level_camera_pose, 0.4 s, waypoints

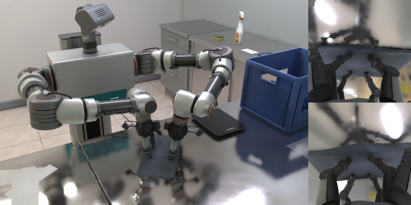R -18 711 1005, 18 98 -1, 18 -2 98, 40, tips 0 -29 144, 23 102 129, 0 28 146, -23 102 129. L 66 711 990, -18 98 5, -19 2 -98, 39, tips 0 29 145, 23 -100 131, 0 -28 146, -23 -102 130. Base. Camera 730, 0 44 90, 100 1 0
R496678501518598499518498598040t500500500i500500500m500500500r500500500 L516678497482598505481502402039t500500500i500500500m500500500r500500500 B500500500

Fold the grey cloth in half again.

R495678501518598499518498598030t500505500m500495500 L517678497482598505481502402031t500496500i500498498m500504500
